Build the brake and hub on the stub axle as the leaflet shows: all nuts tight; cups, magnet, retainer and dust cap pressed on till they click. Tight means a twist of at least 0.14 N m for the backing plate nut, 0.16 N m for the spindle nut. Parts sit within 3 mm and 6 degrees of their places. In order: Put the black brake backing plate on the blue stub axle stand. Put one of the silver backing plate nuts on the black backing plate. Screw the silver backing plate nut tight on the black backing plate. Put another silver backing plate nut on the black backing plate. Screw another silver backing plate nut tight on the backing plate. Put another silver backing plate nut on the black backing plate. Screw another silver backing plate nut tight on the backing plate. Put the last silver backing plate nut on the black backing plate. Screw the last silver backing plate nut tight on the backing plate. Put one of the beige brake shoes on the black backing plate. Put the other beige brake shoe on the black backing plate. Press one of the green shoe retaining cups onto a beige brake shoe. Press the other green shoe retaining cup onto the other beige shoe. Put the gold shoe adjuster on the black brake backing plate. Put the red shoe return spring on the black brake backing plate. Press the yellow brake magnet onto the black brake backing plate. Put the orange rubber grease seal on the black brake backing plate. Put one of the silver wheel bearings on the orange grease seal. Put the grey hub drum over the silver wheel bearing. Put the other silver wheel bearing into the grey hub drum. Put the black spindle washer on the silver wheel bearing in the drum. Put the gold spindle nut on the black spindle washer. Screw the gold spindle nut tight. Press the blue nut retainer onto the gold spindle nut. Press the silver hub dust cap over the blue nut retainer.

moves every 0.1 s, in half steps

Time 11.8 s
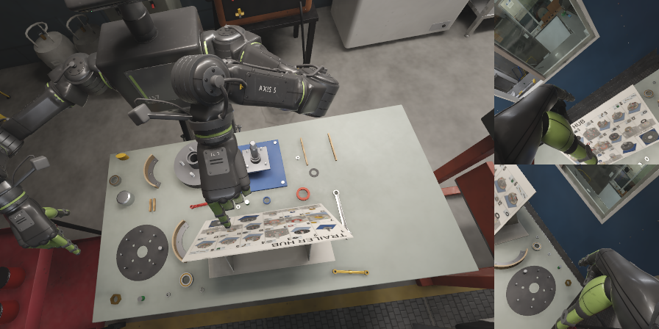C565 R367648278500600500552501415066t515491624i515601625m506544574r490540566l479539560e301635340 L472611288500600501489499599067t515509624i515399625m506457574r490460567l479461560e521609345

R502590466498458500500t500513501i500489500 L422576499500506500500t500487501i500512498e494494497
R502604466498450500500i500495498 L417592502500508500500i500512488e486518484
R504604468500448502500i500491488 L419594502498508500500t500497498i500514483
R506604468500448502500t500500497i501488482 L421594501498508502500t500494493i501511486
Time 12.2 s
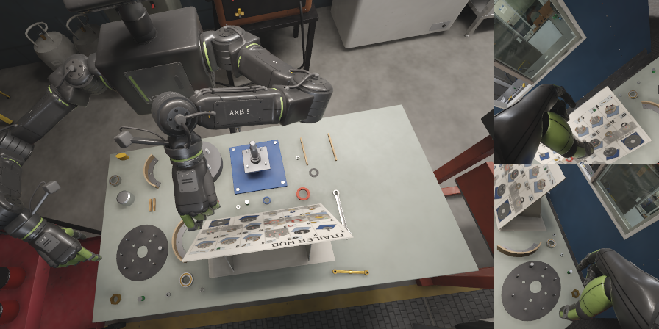C565 R367669270500600501578501437045t515504625i515587623m506544574r490540566l479539560e304643340 L454630287501600501494499600044t515496625i516419614m506457574r490460567l479461560e518611341

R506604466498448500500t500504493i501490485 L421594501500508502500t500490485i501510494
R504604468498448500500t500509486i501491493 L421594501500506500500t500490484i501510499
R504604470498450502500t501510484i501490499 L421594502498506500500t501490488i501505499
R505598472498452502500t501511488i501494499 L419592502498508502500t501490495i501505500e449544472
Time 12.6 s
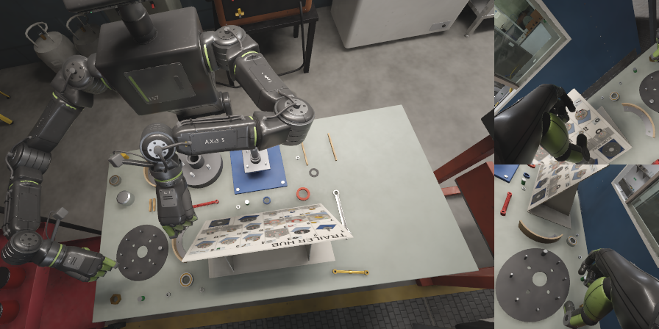C565 R368693262500600501596500472029t516513612i517572608m506544574r490540566l479539560e313653334 L437651287501600500499500600025t516484608i517430608m506457574r490460567l479461560e508621334

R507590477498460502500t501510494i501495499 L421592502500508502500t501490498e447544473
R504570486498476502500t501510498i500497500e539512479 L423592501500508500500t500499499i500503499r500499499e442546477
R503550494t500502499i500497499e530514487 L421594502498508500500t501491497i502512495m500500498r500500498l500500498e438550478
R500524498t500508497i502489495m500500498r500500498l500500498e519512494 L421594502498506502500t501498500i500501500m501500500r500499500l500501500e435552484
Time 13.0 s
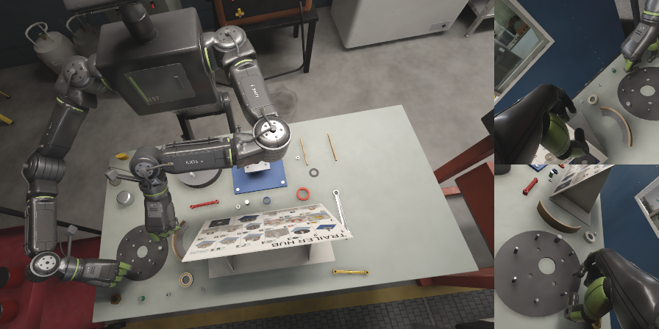C565 R369709258500600500600500491016t517524606i517567607m506543574r490540566l479539560e323657329 L419672286501600501505499600014t517476606i518436606m506457574r490460566l479461559e495631329

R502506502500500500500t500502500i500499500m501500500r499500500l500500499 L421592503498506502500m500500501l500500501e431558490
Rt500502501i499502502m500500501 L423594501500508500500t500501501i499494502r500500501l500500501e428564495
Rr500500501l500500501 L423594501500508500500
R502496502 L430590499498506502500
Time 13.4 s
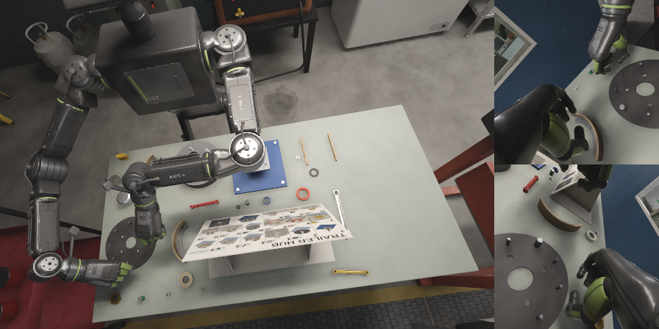C565 R369710258500600500600500491012t517527606i517566608m506543574r490540566l479539559e324658329 L402693286501600501510499599013t517473606i518434607m506457575r490460566l479461560e480643327

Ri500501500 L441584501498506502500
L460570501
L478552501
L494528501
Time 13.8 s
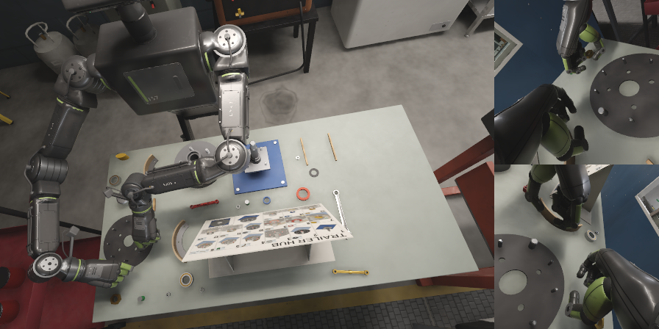C565 R369710258500600500600500491013t517527607i517567608m506543575r490540566l479539560e324658329 L391709286500600500513500599013t517473606i518433607m506457575r490460566l479461560e470652329

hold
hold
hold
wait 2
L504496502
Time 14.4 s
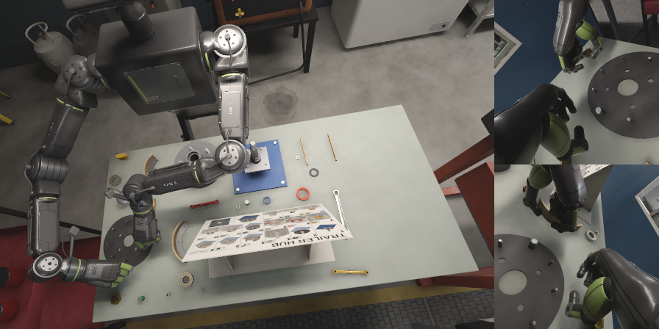C565 R369710258500600500600500491013t517527607i517567608m506543575r490540566l479539560e324658329 L391710286500600500513500599013t517473606i518433607m506457575r490460566l479461560e470653329

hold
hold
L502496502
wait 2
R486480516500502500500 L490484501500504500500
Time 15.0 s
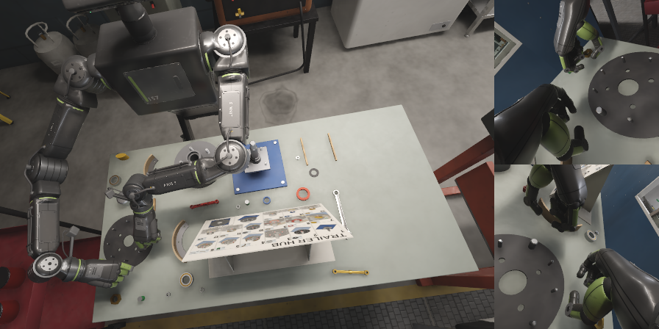C565 R369710258500600500600500491013t517527607i517567608m506543575r490540566l479539560e324658329 L391710286500600500513500599013t517473606i518433607m506457575r490460566l479461560e470653329

R466466534500506500500 L480472500500508500500
R439472557498522500500 L480476502500524500500
R423488573500534500500 L486490502500542500500
R418500577500538500500 L492498501500550500500
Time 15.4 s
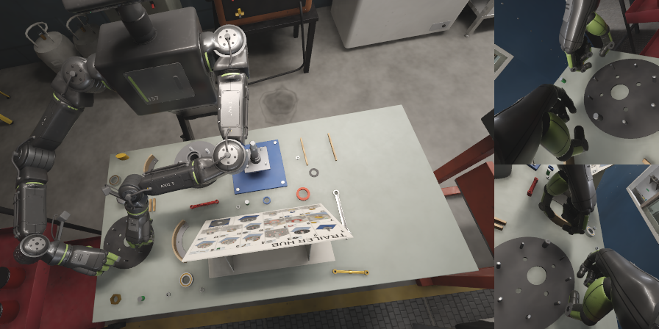C565 R357706269500600500597500476013t517527607i517567608m506543575r490540566l479539560e307656342 L387706286500600500530500595013t517473606i518433607m506457575r490460566l479461560e470651328

R429508568500534500500 L494498501500552500500
R450520548500520500500 L494500499500552500500
R470526529 L492500499500550500500
R488518515 L492500499500548500500
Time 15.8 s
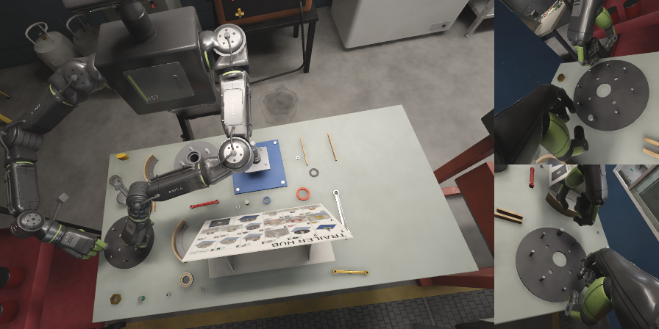C565 R345710279500600499592500461013t517527607i517567608m506543575r490540566l479539560e296653356 L385706285500600500564500577013t517473606i518433607m506457575r490460566l479461560e474649328

L492504499500542500500t499503500i499497500
R500498502500500500500 L486516500500526500500
L481524504t500503500
L487518505i500499500
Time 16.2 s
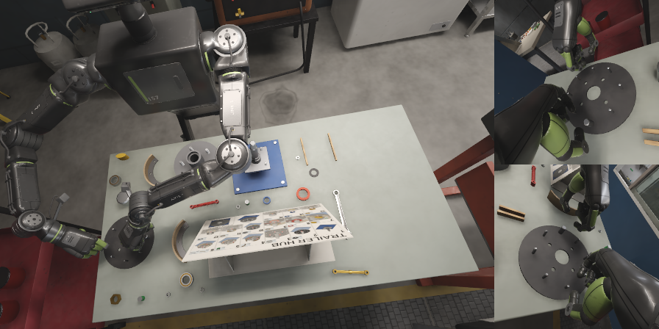C565 R344711279500600500592500461013t517527607i517567608m506543575r490540566l479539560e296653356 L382710285500600500578500562017t517476606i517431608m506457575r490460566l479461560e471650328

hold
hold
hold
hold
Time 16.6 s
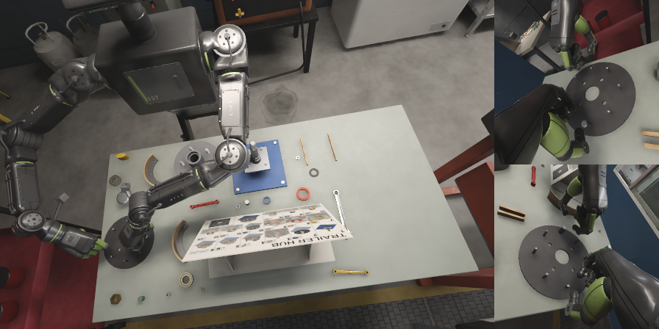C565 R344711280500600500592500461013t517527607i517567608m506543575r490540566l479539560e296653356 L381711285500600500578500563018t517476606i517430608m506457575r490460566l479461560e471651329

R504512500500498500500 L504516500500498502500e496504502
R506526501500496500500 L504534500e493516505
R506538501 L504544500e489532511
R504542502 L502544502e488542517
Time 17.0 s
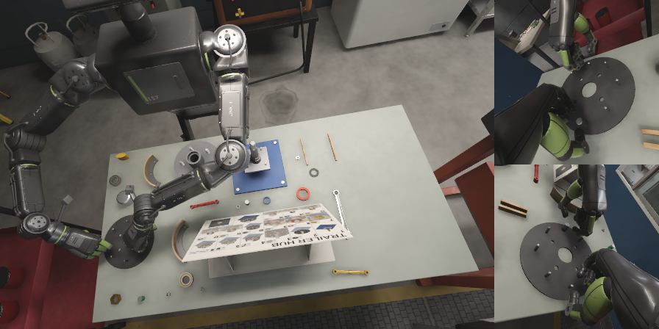C565 R345716279500600500593500462013t517527607i517567608m506543575r490540566l479539560e297655355 L382717284500600500578500563018t517476606i517430608m506457575r490460566l479461560e470654330

R502530502 L502530502e488532513
R502516502 L502516502
R502508502 L502508502
R502506502 L502506504
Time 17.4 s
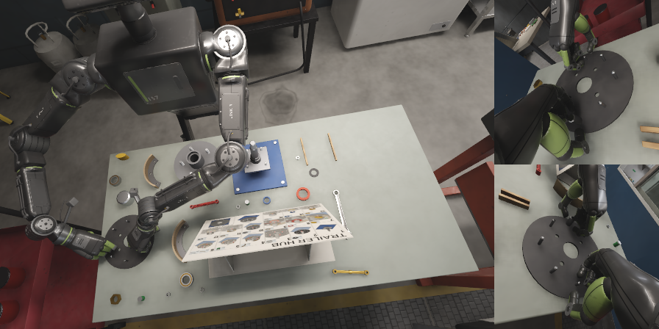C565 R345721279500600500593500462013t517527607i517567608m506543575r490540566l479539560e298658355 L382722284500600500577500563018t517476606i517430608m506457574r490460566l479461560e469659332

R502502502 L502504504
hold
L502500504
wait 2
R502502502t501501500
R502504502
hold
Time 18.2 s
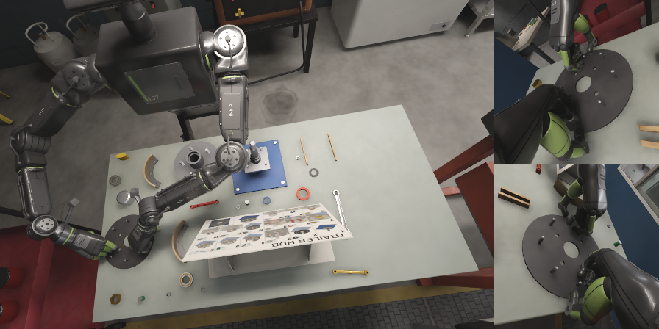C565 R345722279500600500593500462012t517527606i518566607m506543575r490540566l479539560e299658355 L382723284499600500577500563018t517476606i517430607m506456574r490460566l479461560e469659332

Li500499501
Ri499501501
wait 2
R502498500i499501502 L500494504500498500500i499499501
R502494500t500505500i500496501 L500488504t500495500i500505500
R502494500
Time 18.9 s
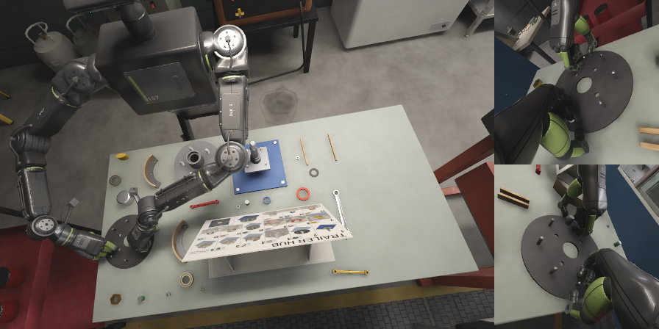C565 R345722279500600500593500462009t517530606i517565608m506543574r490540566l479539560e299658355 L381722285499600500577500564015t517474606i517432608m506457575r490460566l479461560e469659332

Ri501495500 Li501506499
Ri501495500 Li501505500
Rt500501500i501495500 Lt500499500i500505500
Rt500501500i500495500 Lt500498500i500505500
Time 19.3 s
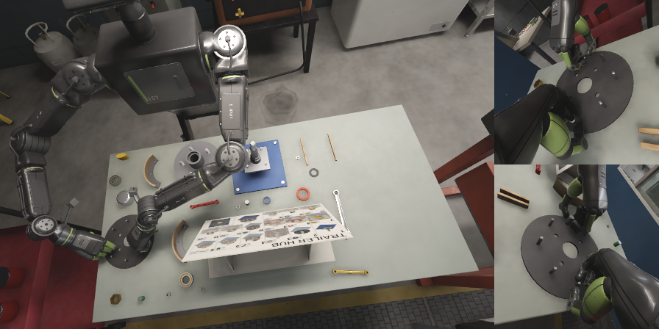C565 R345722279500600500593500462002t517533606i519559608m506543574r490540566l479539560e299658355 L381722285500600500577500564009t517471606i518438608m506457574r490460566l479461560e469659332

Rt500502500i500495500 Lt500497500i500505500
Rt500503500i500495500 Lt501496500i501505500
Rt500503500i500499499 Lt500496500i500503500
Rt500503500i500500499 Lt500496500i500500499
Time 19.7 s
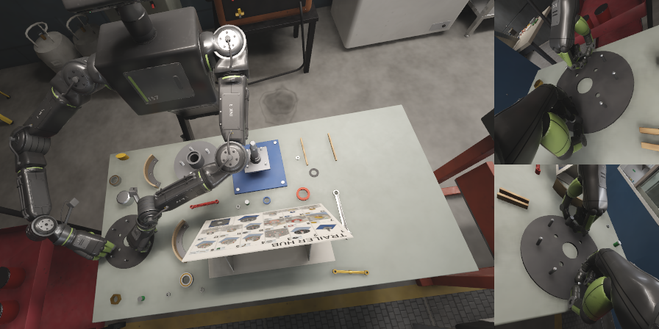C565 R345722279500600500593500462000t517537606i518556608m506543574r490540566l479539560e299658355 L382721285500600500577500564003t517467607i518441609m506457574r490460566l479461560e469659332

Rt500503500 Lt501498499i501504498m500500499r500500499
Rt500503500 Lt501492495i502511494m500500497r500500497l500500498
Rt500504500 Lt502487492i503516490l501500497
Rt500504500 Lt502485492i504516490m500500497r500500497
R502496502t501503497i501494497m500500499r500500499l500500499 Li503515491m500500497r500500497l501499497
Rt501508494i502489494m500500497r500500497l501500497 Lt501490495i502511494m500500497
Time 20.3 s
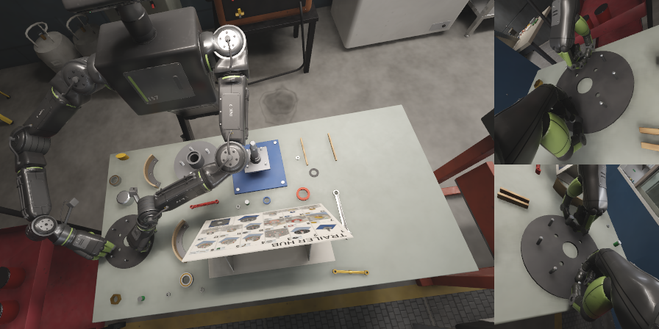C565 R345722279500600500593500462000t518540607i518557608m506543574r490540566l478539559e299658355 L381722285499600500577500564002t518466606i518442608m506457570r491460562l479461556e469659332

Rt502513490i503485490 Lt501493497i502509496m500500497r500500497l500500498
Rt501509494i502489493m500500497r500500497l501501497 Lm500500497r500500497l500500498
Rt501506496i502492495m500500497r500500497l501501497 Lm500500497l500500498
Rm500500497r500500497 Lm500500497r499499497l500499498
